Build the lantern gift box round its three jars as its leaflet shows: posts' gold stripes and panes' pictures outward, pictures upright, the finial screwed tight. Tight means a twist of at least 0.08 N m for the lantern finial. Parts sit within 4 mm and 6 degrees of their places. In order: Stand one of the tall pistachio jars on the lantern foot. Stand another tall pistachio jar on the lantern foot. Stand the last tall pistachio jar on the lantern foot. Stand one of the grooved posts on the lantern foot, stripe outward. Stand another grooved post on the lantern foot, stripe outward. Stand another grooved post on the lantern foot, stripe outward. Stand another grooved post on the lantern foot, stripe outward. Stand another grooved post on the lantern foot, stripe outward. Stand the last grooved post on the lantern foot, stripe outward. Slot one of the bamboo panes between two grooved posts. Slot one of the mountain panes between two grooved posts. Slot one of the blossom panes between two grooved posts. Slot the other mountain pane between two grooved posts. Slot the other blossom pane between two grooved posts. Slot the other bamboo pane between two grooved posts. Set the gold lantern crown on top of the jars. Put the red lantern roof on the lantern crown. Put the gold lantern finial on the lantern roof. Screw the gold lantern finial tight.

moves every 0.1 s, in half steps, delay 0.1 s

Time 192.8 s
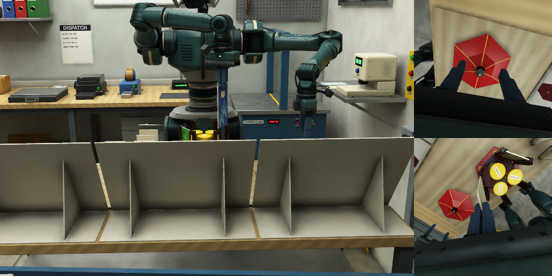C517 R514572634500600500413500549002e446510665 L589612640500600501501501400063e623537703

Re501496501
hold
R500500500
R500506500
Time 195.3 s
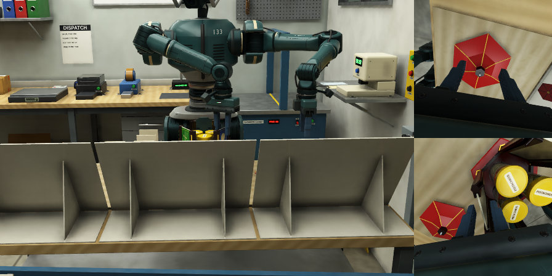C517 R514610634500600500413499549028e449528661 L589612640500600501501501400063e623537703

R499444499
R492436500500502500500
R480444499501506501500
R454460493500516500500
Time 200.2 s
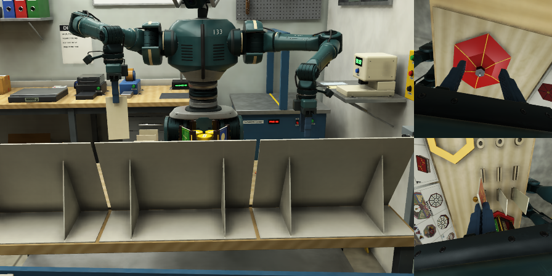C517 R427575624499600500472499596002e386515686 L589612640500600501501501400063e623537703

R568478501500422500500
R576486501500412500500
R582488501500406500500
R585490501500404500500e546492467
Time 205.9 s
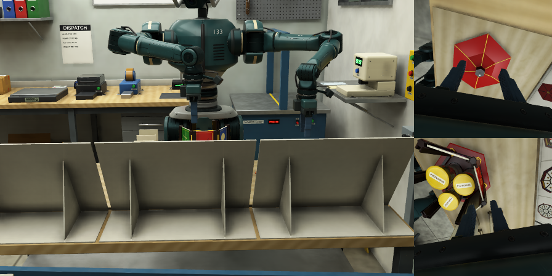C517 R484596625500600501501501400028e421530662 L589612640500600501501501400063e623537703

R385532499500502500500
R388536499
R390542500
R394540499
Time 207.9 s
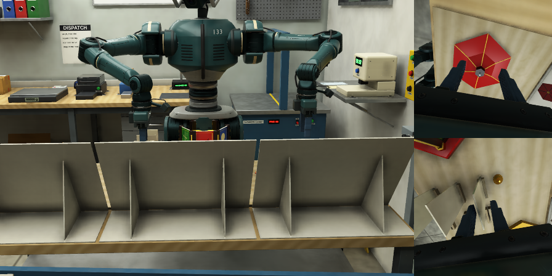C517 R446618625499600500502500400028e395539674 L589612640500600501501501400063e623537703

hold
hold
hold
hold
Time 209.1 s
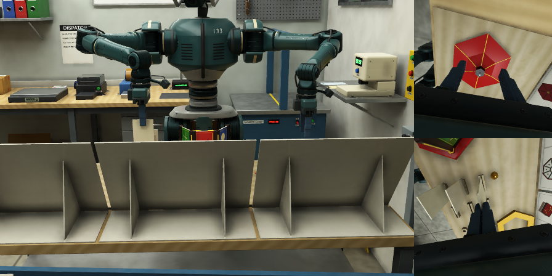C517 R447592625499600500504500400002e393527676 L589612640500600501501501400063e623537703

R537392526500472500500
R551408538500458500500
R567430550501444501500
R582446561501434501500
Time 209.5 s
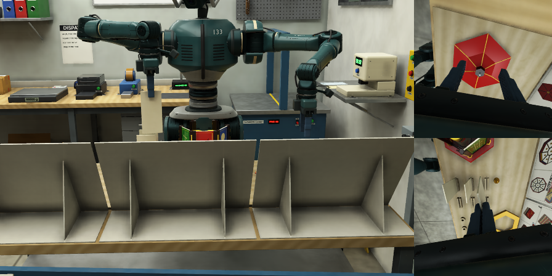C517 R457572633499600500533500406002e397519676 L589612640500600501501501400063e623537703

R589456568500426500500
R586466568501428499500e543476482
R579482561503434500500e546482480
R567502550501444499500e542494481
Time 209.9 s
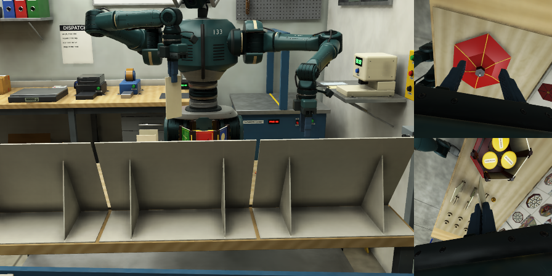C517 R476564647498600500576501436002e406514672 L589612640500600501501501400063e623537703

R545522535501462499500
R525532518501480499500
R510524508500492500500
hold
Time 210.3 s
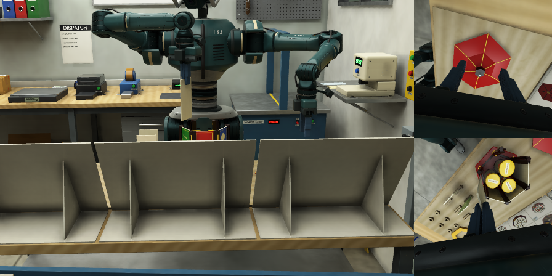C517 R482569652499600500587501451002e410515669 L589612640500600501501501400063e623537703

R500502500500500500500
hold
hold
R499506501
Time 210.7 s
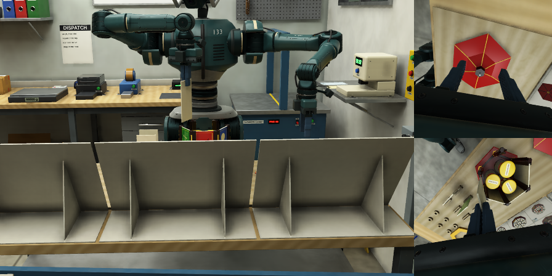C517 R482570652499600500588501452002e410516669 L589612640500600501501501400063e623537703

R499512501
R497518500
R497518500
R499512501
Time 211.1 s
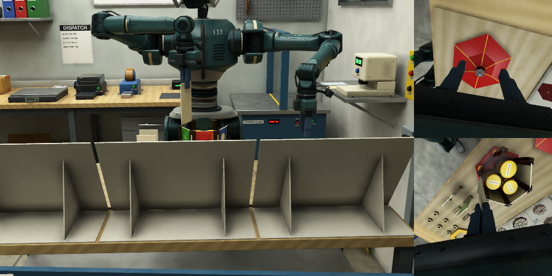C517 R482573652499600500588501452002e410517669 L589612640500600501501501400063e623537703

hold
hold
hold
R501530499
R501562499
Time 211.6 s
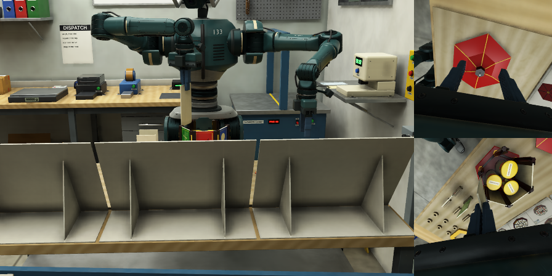C517 R482574652499600500588501452002e410518669 L589612640500600501501501400063e623537703

R500580500
R500584500
R499586501
R499586501e502540493
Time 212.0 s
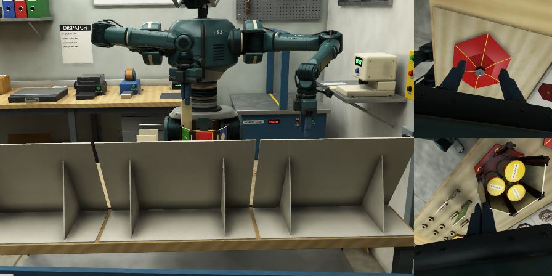C517 R482592652499600500588501452002e410528666 L589612640500600501501501400063e623537703

R500578500e503532494
R500566500
R500548500
R500530500
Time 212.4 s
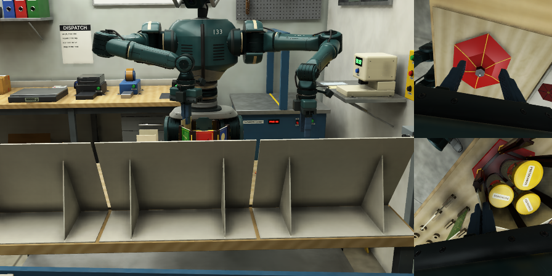C517 R482607652499600500588501452002e411535665 L589612640500600501501501400063e623537703

R500514500
hold
hold
R500506500500502500526
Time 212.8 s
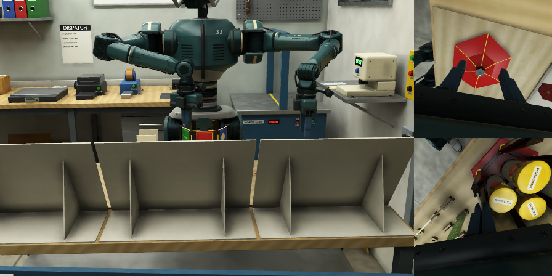C517 R482609652499600500588501452002e411535665 L589612640500600501501501400063e623537703

hold
R500502500
hold
hold
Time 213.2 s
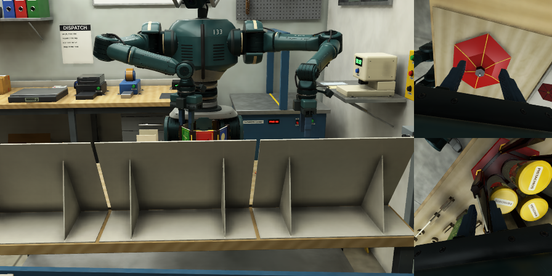C517 R482610652499600500587501451028e411536665 L589612640500600501501501400063e623537703

hold
R500484500
R500456500
R497440500500502500500
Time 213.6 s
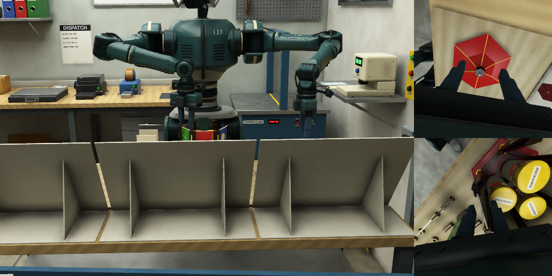C517 R482606652499600500587501451028e411534665 L589612640500600501501501400063e623537703

R490442501500506500500
R476460506500520500500
R453480513500538500500
R428502519501558499500
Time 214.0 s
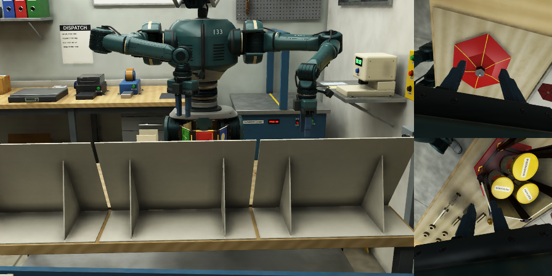C517 R476597654499600500579501438028e404529669 L589612640500600501501501400063e623537703

R408524524501576499500e418506550
R398540528500586500500e416512560
R398546528500586500500
R411544524500574500500
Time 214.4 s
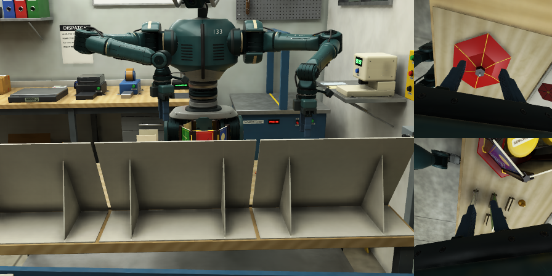C517 R458603659500600500537500407028e391531677 L589612640500600501501501400063e623537703

R431534519501558501500
R457522512501536501500
R483510505
R497502500500502500500
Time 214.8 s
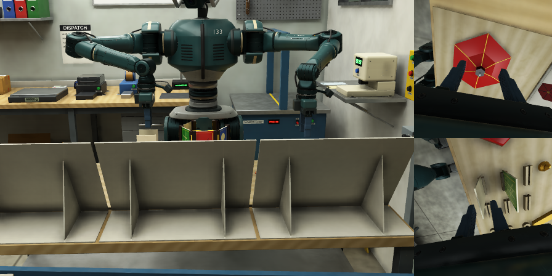C517 R446609662500600501501501400028e379535690 L589612640500600501501501400063e623537703

hold
hold
R500518500
R500536500500498500500
R499540501
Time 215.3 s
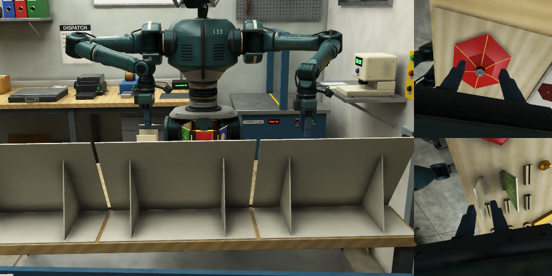C517 R446611662500600500501500400028e379536689 L589612640500600501501501400063e623537703

R499536501
R500522500
hold
hold
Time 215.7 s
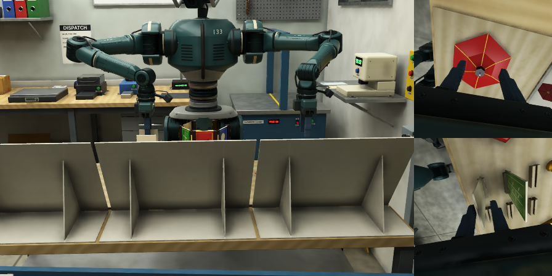C517 R445618662500600501502501400028e380539688 L589612640500600501501501400063e623537703

hold
R500498500500500500472
hold
R500500500
hold
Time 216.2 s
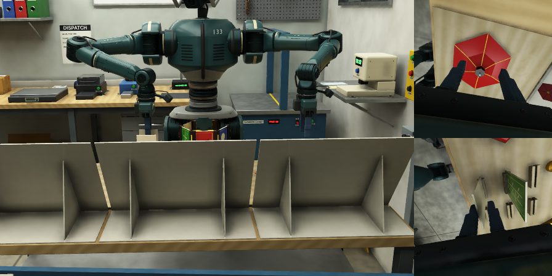C517 R445618662500600501502501400015e380539688 L589612640500600501501501400063e623537703

hold
hold
R500482500
R500448500e497472506 Le499500501
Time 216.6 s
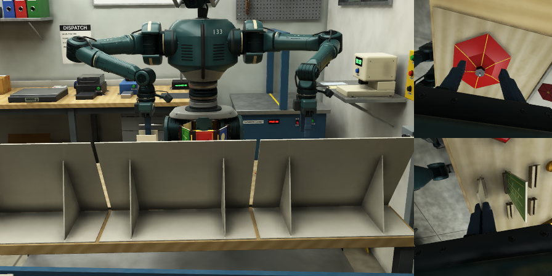C517 R445616662500600501502501400002e379539689 L589612640500600501501501400063e623537703

R504412499
R510386499
R524380500
R545380499e530444476
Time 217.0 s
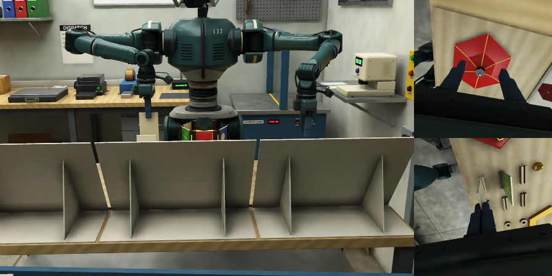C517 R448594662500600500502500400002e379529690 L589612640500600501501501400063e623537703

R568390501e552436459
R586402500
R599414499
R608426500
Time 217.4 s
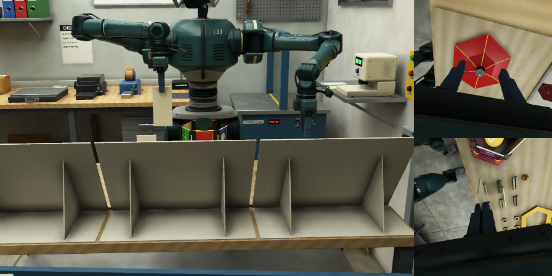C517 R462575662499600500502500400002e388519682 L589612640500600501501501400063e623537703

R613438500
R615452501
R603472501e598468471
R586498500
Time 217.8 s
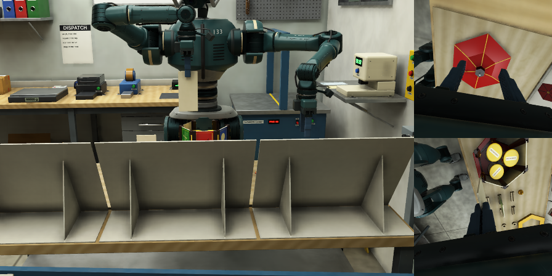C517 R487562661499600501502501400002e410509671 L589612640500600501501501400063e623537703

R559524500
R534544499
R513542499
R503524500
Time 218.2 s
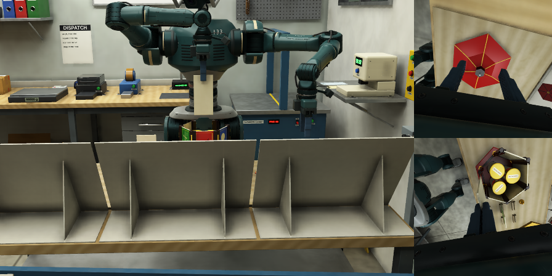C517 R498569661499600500501500400002e424510666 L589612640500600501501501400063e623538703

R500506500
hold
hold
R500504500500498500500
R499510499
